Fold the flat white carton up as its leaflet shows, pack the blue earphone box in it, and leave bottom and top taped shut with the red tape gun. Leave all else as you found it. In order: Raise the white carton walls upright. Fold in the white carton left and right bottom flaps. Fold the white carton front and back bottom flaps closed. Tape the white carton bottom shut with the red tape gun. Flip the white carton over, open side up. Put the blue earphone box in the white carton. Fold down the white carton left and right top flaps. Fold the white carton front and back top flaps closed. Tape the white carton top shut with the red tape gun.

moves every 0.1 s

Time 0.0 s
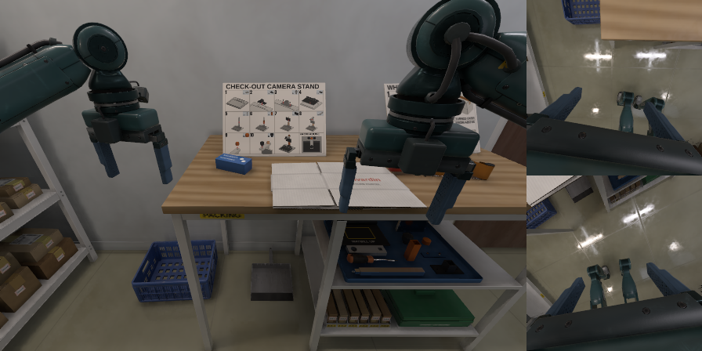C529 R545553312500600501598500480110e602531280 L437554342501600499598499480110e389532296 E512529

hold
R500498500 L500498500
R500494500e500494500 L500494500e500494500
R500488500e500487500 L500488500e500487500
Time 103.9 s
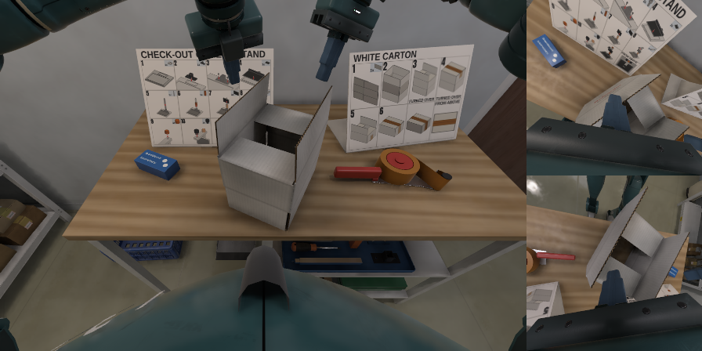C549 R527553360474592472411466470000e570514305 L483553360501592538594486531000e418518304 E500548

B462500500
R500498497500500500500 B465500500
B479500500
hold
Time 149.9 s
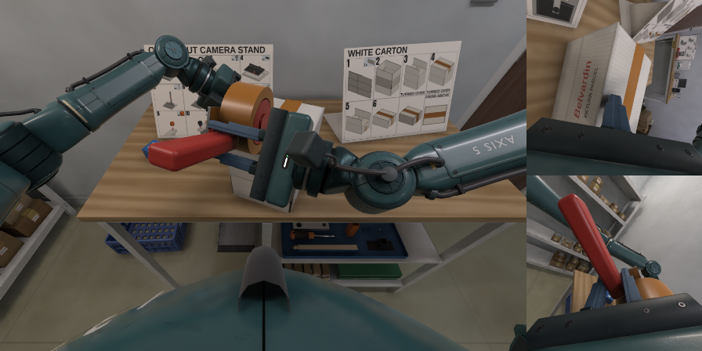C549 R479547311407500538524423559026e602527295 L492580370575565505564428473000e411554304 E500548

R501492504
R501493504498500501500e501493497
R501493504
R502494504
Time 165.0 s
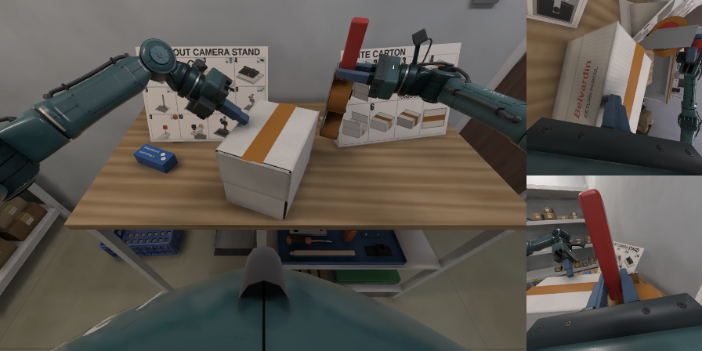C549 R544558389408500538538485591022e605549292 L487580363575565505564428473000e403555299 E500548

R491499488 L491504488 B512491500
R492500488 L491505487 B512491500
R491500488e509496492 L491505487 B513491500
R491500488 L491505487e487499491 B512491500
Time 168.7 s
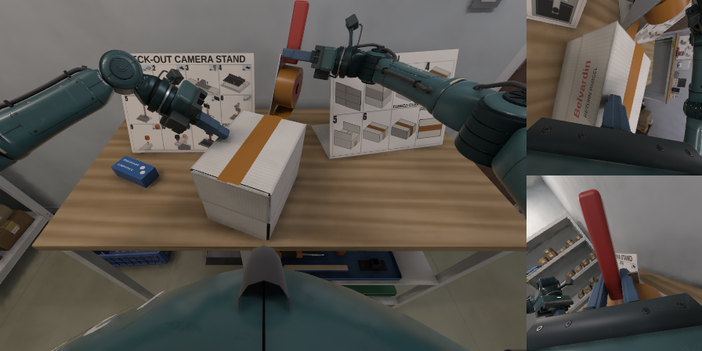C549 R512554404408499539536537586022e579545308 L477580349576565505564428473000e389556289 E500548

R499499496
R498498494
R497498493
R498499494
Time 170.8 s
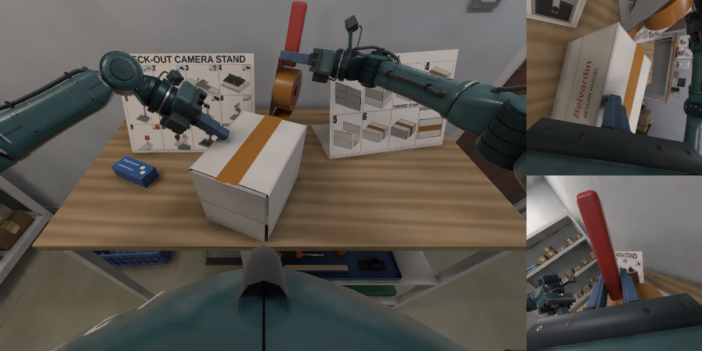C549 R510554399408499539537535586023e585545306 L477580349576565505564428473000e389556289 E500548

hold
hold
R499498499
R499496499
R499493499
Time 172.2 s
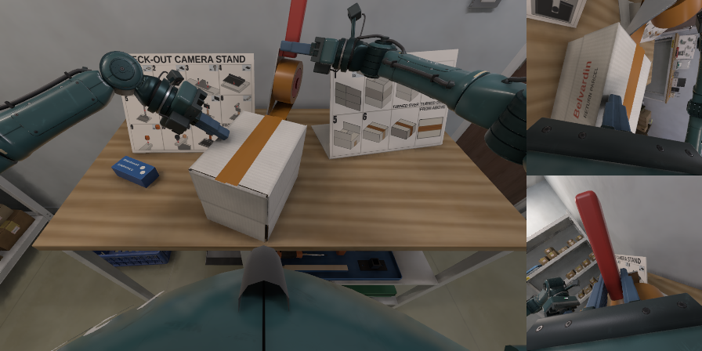C549 R510549399408500539536535586023e586542306 L477580349576565505564428473000e389556289 E500548

R499502499
R498504498497499501500
R498505497
R497506496
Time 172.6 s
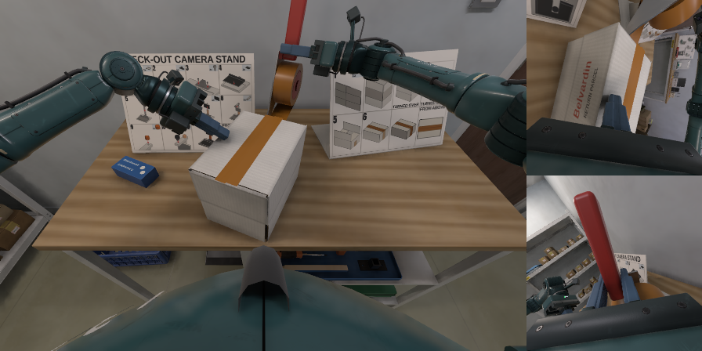C549 R510550399408500539536535586023e586542305 L477580349576565505564428473000e389556289 E500548

R498507496497500502500
R497507496
R498506497
R498504498497499501500
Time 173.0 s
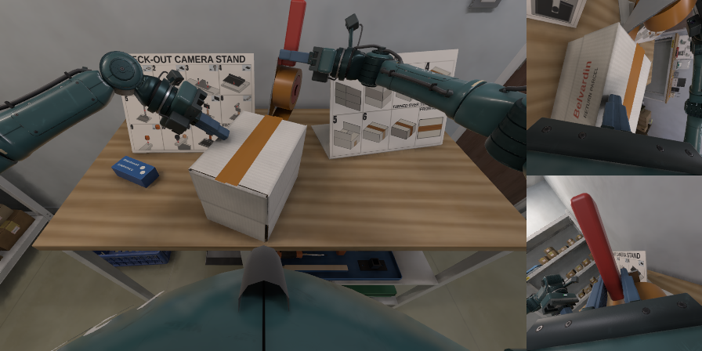C549 R510553398408499539536536586024e587544305 L477580349576565505564428473000e389556289 E500548

R498503498
hold
hold
hold
R499501500
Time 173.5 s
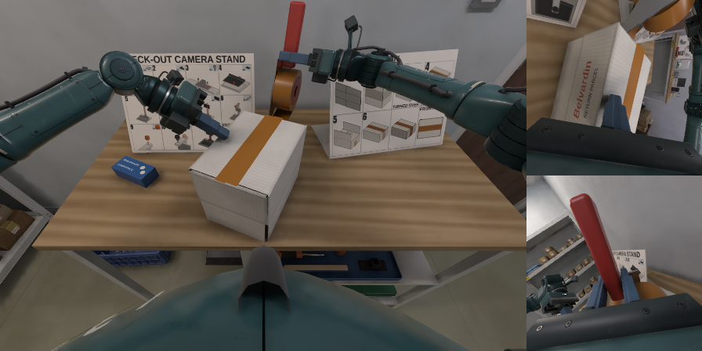C549 R510554397408500539536536586024e587544305 L477580349576565505564428473000e389556289 E500548

R500503502496500502500
R501505504495500502500
R501506505495499502500
R501505507495499503500
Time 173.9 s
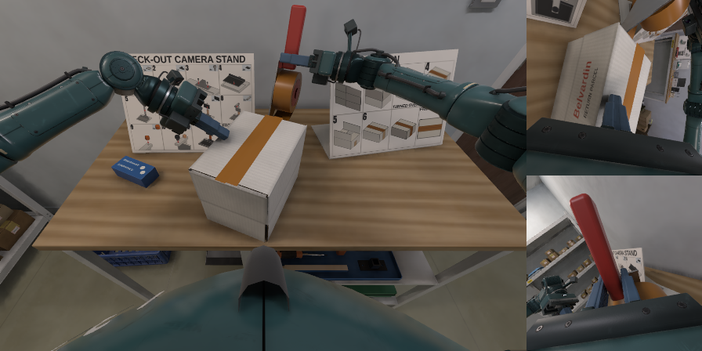C549 R511556399408500538535541584024e585545306 L477580349576565505564428473000e389556289 E500548

R502504508495500503500
R501503507495500502500
R502503506495500502500
R501501504496500502500
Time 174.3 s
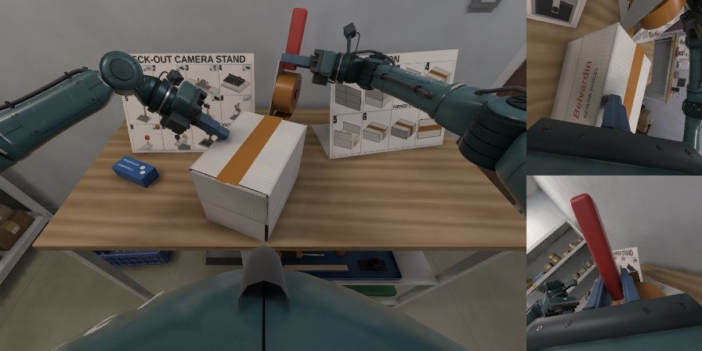C549 R511557402408500539534547582024e581546307 L477580349576565505564428473000e389556289 E500548

R501500503496500502500
R500500502496500502500
R500499501495500502500
R499496500
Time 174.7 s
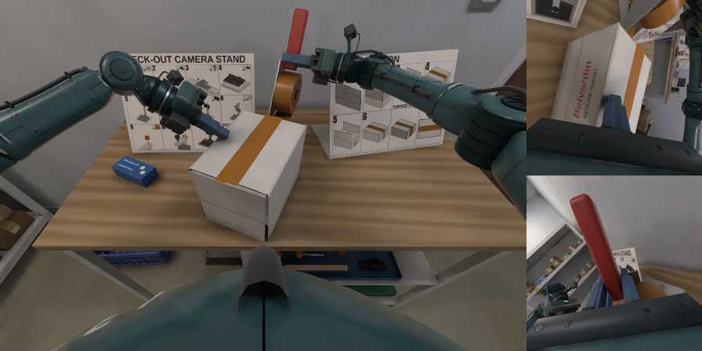C549 R512557403408500539534551579024e579546308 L477580349576565505564428473000e389556289 E500548

R499492499
R498489498
R498486497
R498486497
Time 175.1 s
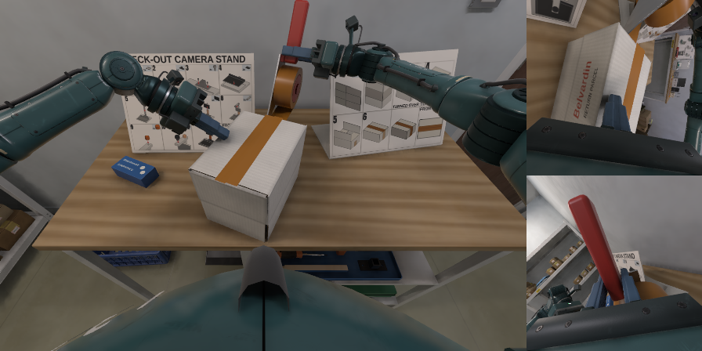C549 R512553403408500539534551580024e581544307 L477580349576565505564428473000e389556289 E500548

R499487497
R499489498
R498489498
R498492498
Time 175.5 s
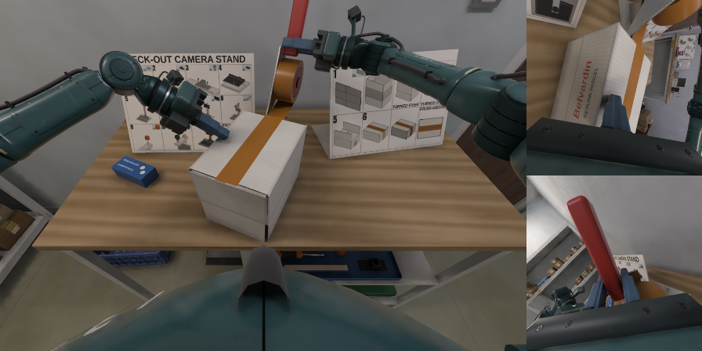C549 R511548402408500539534550580025e582541307 L477580349576565505564428473000e389556289 E500548

R499495498
hold
R499498499
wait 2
R499498499
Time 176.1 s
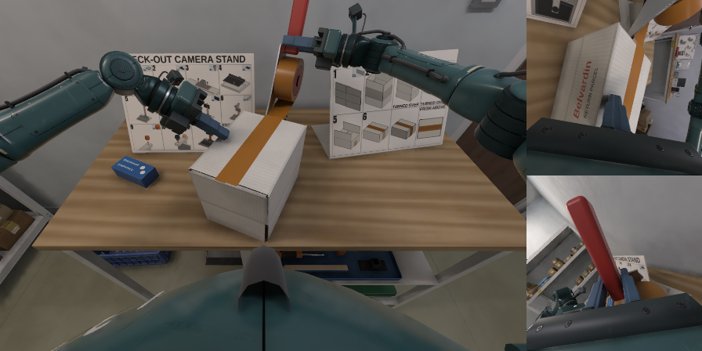C549 R512548402408500539534551579025e583541307 L477580349576565505564428473000e389556289 E500548

R499496498
R499495498
R498494499
hold
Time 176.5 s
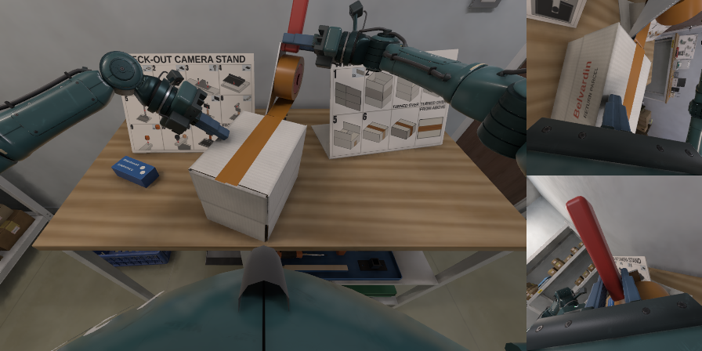C549 R512546402408500539534551579025e583540307 L477580349576565505564428473000e389556289 E500548

R498497498
R498499497
R498500497
R498498497499499501500
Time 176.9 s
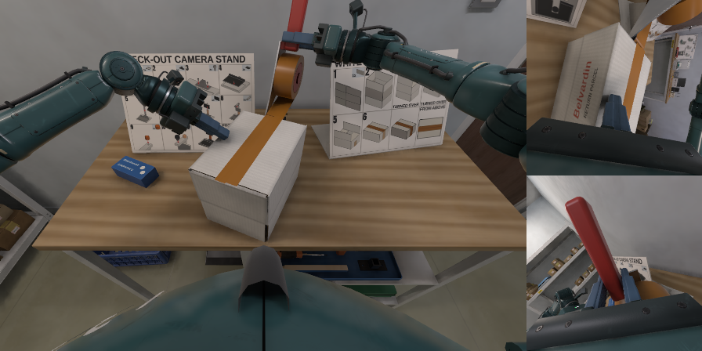C549 R511546401408500539534550580025e584539307 L477580349576565505564428473000e389556289 E500548

R498494497500499500500
R498489496503500499500
R497486495506500498500
R497485493508500497500
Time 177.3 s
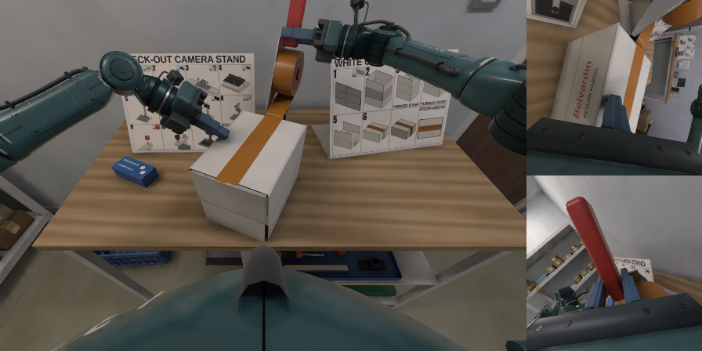C549 R510542400408500539535545583025e585538306 L477580349576565505564428473000e389556289 E500548

R496486491508500497500
R496489490508500497500
R494491489508499496500e509492494
R494493489508500496500
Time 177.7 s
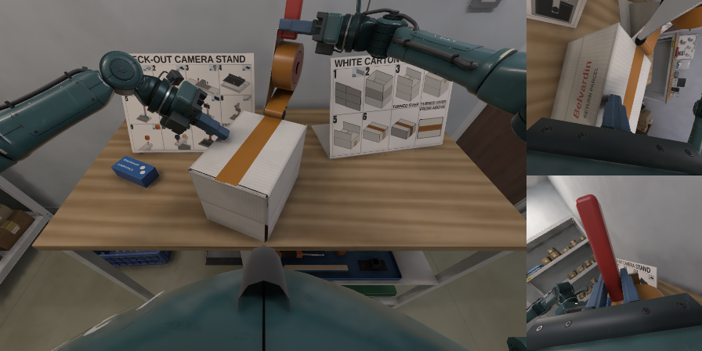C549 R508536395408500539537531588022e590534304 L477580349576565505564428473000e389556289 E500548

R494495488508500497500
R496496488509500497500
R495497487509500496500
R495499487509500496500
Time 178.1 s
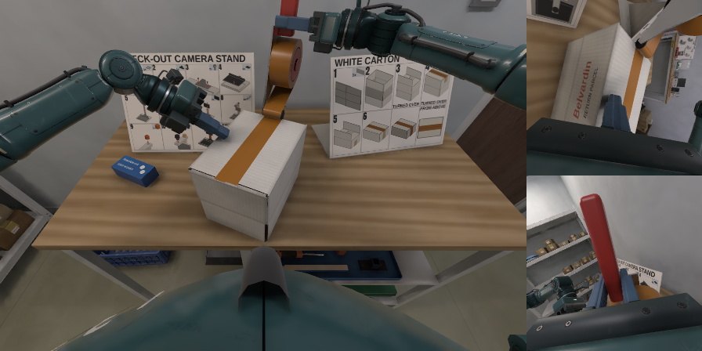C549 R506533390408499539538517591022e594533302 L477579350576565505564428473000e389556289 E500548

R495501488509499496500
R497502491507499497500
R498504494504500497500
R499505497502500498500
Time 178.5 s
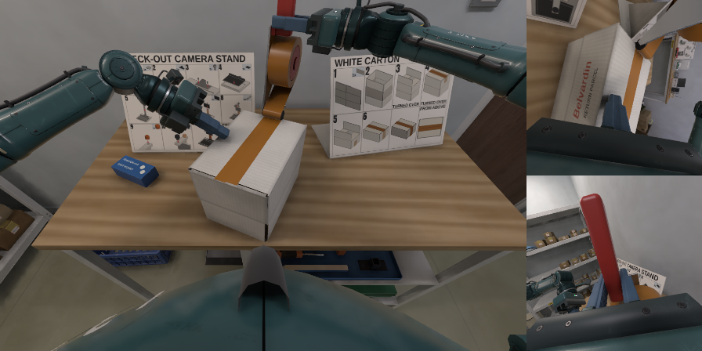C549 R504532385408499539538508592022e597533300 L477579350576565505564428473000e389556289 E500548

hold
hold
R498505498502500498500
R496504494504500498500
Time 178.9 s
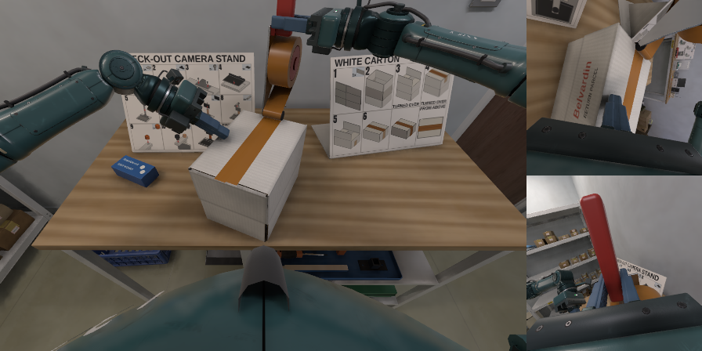C549 R504531384408499539539506592022e597533300 L477579350576565505564428473000e389556289 E500548

R494503487505500497500
R492501482507500496500
R491501479508499496500
R490500479508499496500
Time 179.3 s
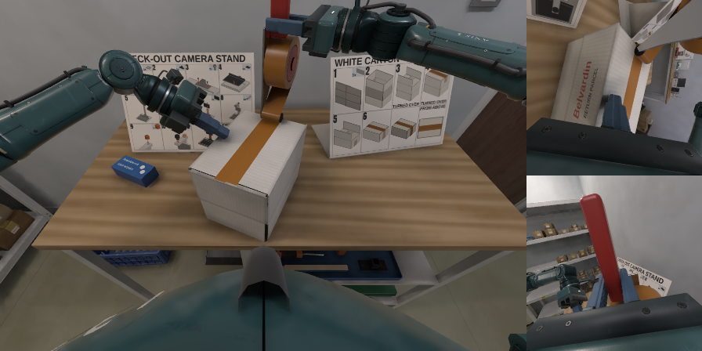C549 R501530377408499538538495592022e601533297 L477579350576565505564428473000e389556289 E500548

R491501479508500496500
R490502478508500497500
R490503478507500497500
R490503478506499497500
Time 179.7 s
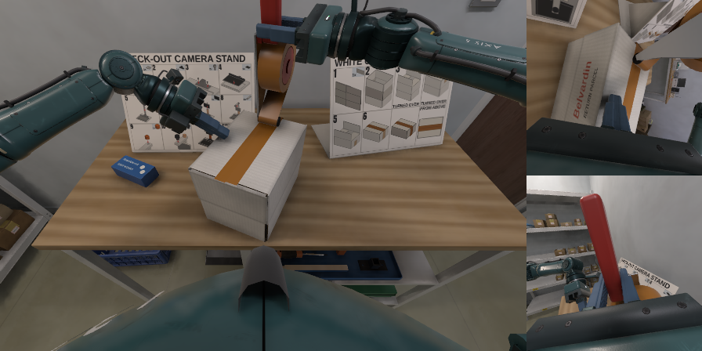C549 R497530367408499539538482591022e604533295 L477579350576565505564428473000e389556289 E500548

R490504478505499497500
R490504478505500497500
R490505478505500498500
R490506478504499498500
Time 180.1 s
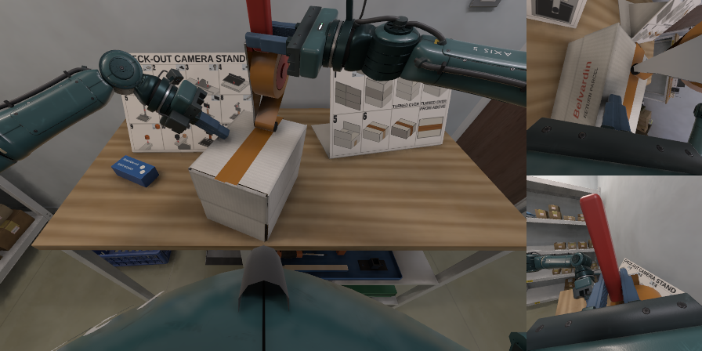C549 R492530356408499539537471588022e606533293 L477579350576565505564428473000e389556289 E500548

R490506478504499498500
R490505477504500498500
R490505477503500498500
R489505476502499498500
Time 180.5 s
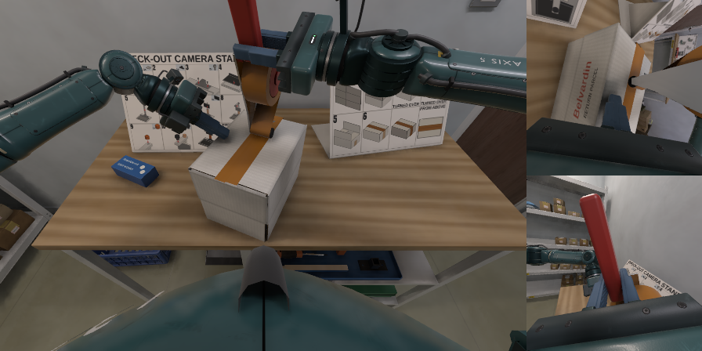C549 R489530347408499539536463586022e607531292 L477579350576565505564428473000e389556289 E500548

R490505478502499498500
R491505480502500499500
R492504485501500499500
R494504492500499499500
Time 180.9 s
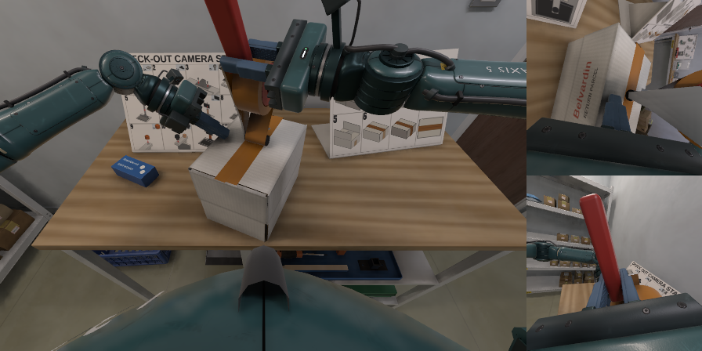C549 R485531337408500539535457583022e607529292 L477579350576565505564428473000e389556289 E500548

R497503497
R499503500
hold
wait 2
R500503504 L500505503 B498500500
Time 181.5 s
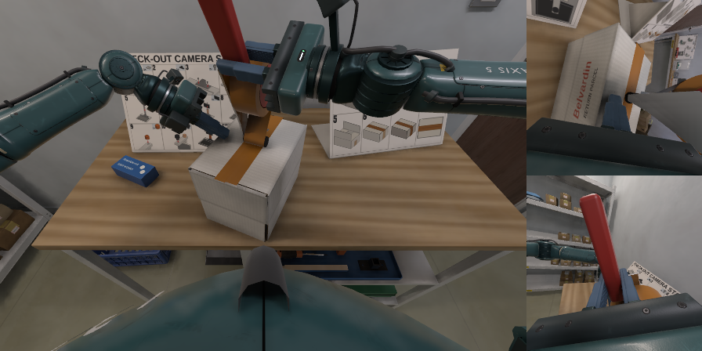C549 R484531336407500538534456583022e607529292 L477579350576565505564428473000e389556289 E500548

R500503507 L500505506 B495500500
R499503509 L500504508 B493500500
R499503511 L500504510 B491500500
R500503513 L500504512 B489500500
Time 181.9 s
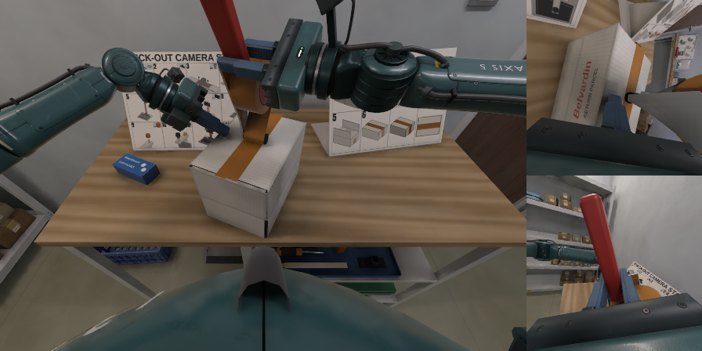C549 R484531339407500538534456583022e606529293 L477579352576565505564428473000e391556291 E500548

R500503515 L500504514 B487500500
R500503516 L501504515 B486500500
R500503517 L501504516 B486500500
R500503517 L501505516 B485500500
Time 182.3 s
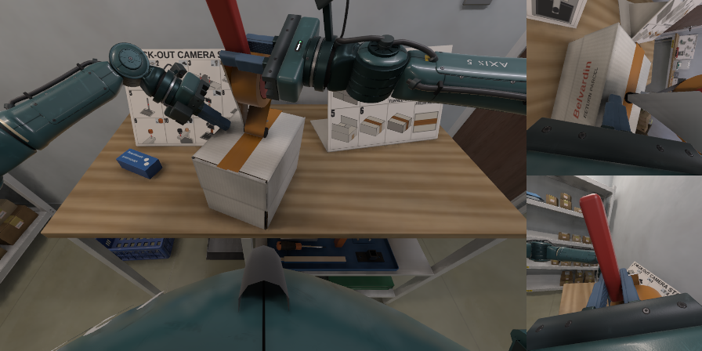C549 R484531344407500538534456583022e604531294 L477579358576565505564428473000e395556293 E500548

R500503518 L501505517 B485500500
R500503517 L501504516 B486500500
R500503517 L500504516 B486500500
R500503516 L500505515 B487500500
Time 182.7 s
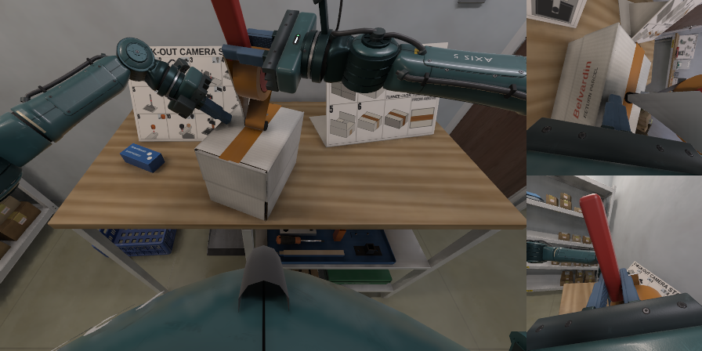C549 R484531351407500538534456583022e602532295 L477579364576565505564428473000e400555297 E500548

R500503514 L501505514 B488500500
R500503512 L501505512e508496505 B490500500
R500503510 L501505510 B492500500
R500503508 L500505507 B494500500
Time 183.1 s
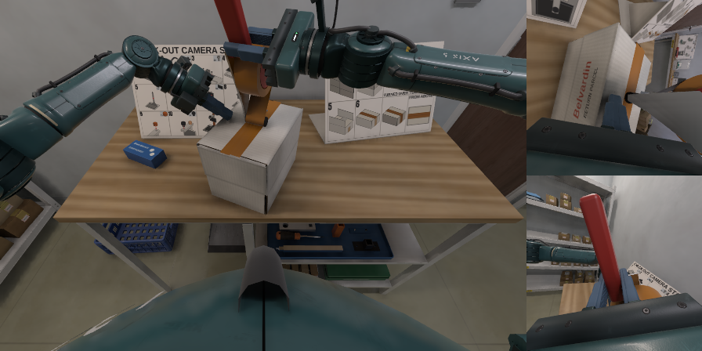C549 R484532356407500538534456583022e601533298 L477580370576565505564428473000e403554300 E500548

R500503506 L500505505
hold
hold
hold
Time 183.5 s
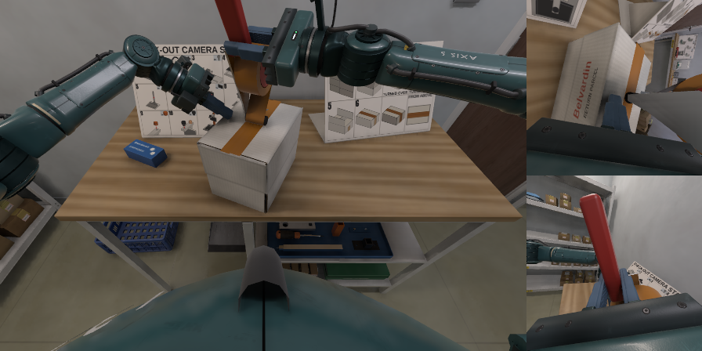C549 R484532357407500538534456583022e600533298 L477580371576565505564428473000e404554300 E500548

R500500501500500500500 L500501501500500500500
R499500498 L500502501
R497501495500500500500 L500503501
R495501488501500500500 L500504501
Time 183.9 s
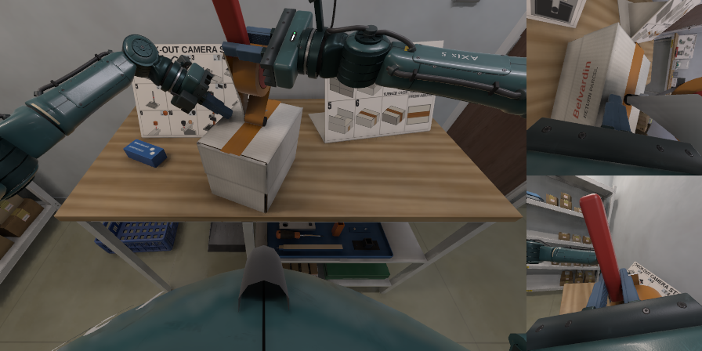C549 R483532355407500538534455583022e600533298 L477580370576565505563427473000e404554300 E500548

R492502482502500499500
R491504480502500499500
R491504479502500499500
R490504478502500499500
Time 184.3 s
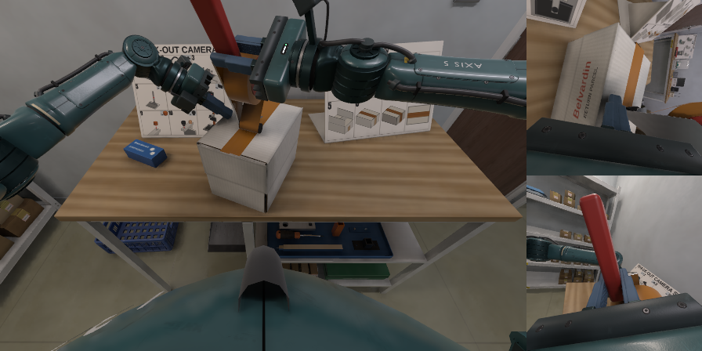C549 R479532345408500538533450580022e601532297 L477580370576564505563427473000e404554300 E500548

R489504478501499499500
R490504478501499499500
R491504478501500499500
R491504478502500499500
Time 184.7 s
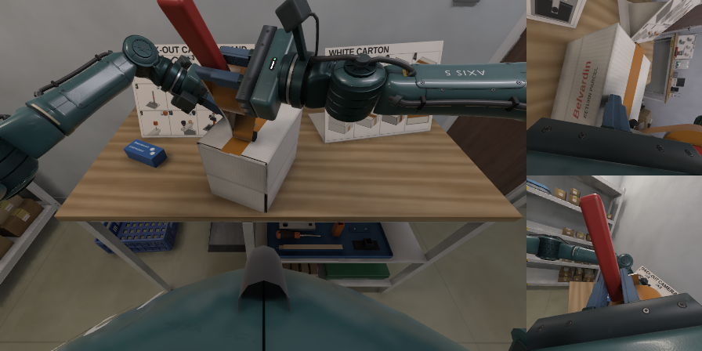C549 R475533335408500538532446578022e600529298 L477580370576564505563427473000e404554300 E500548

R490504480501499499500
R492503485500499500500
R495503491500500500500
R498503496499500500500
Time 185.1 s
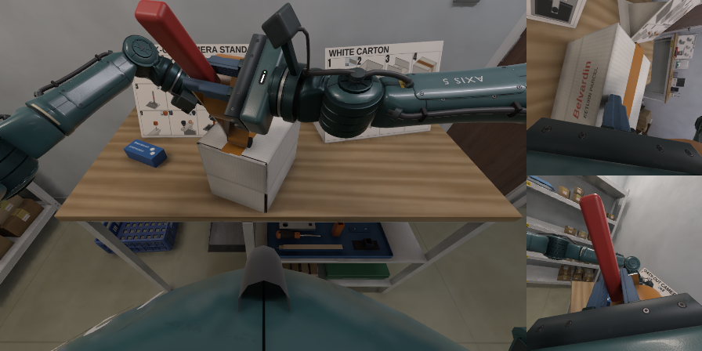C549 R472534329408500538531443576022e598528299 L477580370576564505563427473000e404554300 E500548

R499502499
hold
hold
R498502497 L500505501
R496502493499500500500e497495501 L500506501
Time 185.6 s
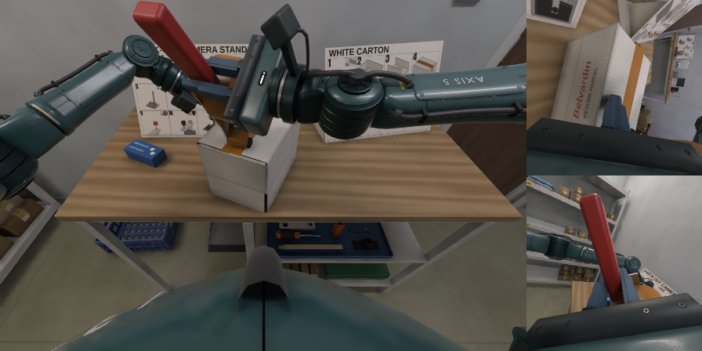C549 R472534328408500538531442576022e597528299 L477580370576564505563427473000e404554300 E500548

R494503486500500499500
R492503481501500499500
R491503480503499499500
R491504481505499498500
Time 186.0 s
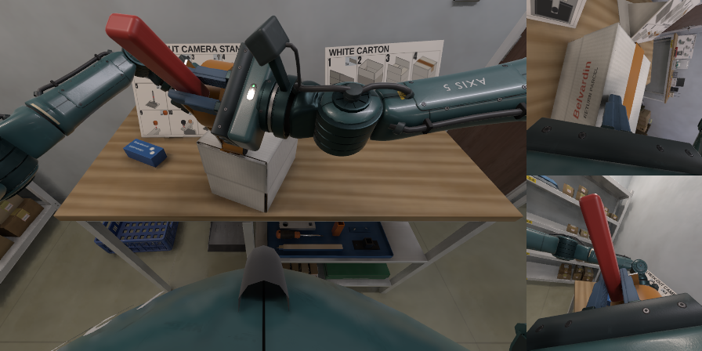C549 R469534321407500538530439573022e594524300 L477579370577564505563427473000e404554300 E500548

R492506482507500497500
R492507483508500497500
R492507485509500497500e487493506
R493508486510500496500
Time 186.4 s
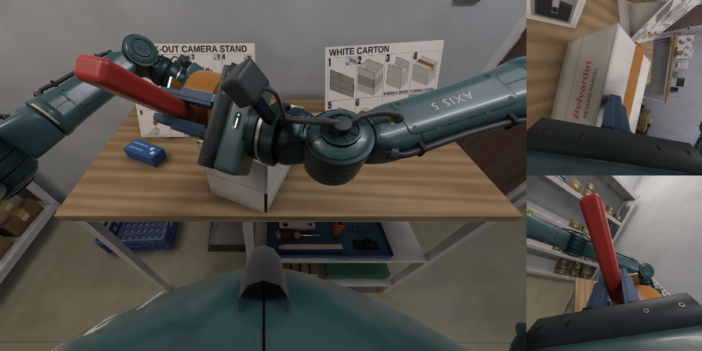C549 R465538313407500538527430566022e589523303 L477580370577564505563427473000e404554300 E500548

R494509487510500496500
R495511488509499496500
R495512488509499496500
R495513489510500496500
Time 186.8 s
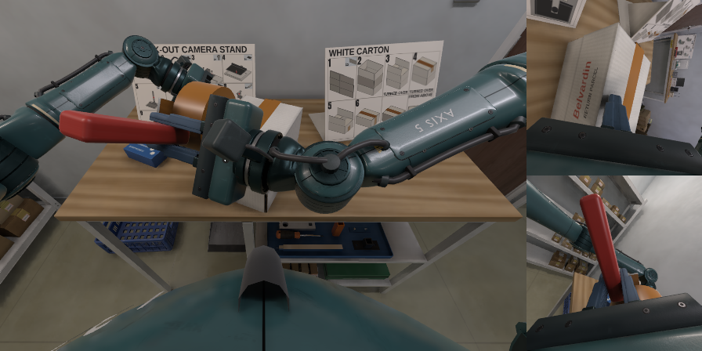C549 R463543306407500537522420556022e583523305 L477580370577564505563427473000e404555300 E500548

R495514490510500496500
R495515491509500496500
R496516491509500496500e485503505
R496516492509500496500
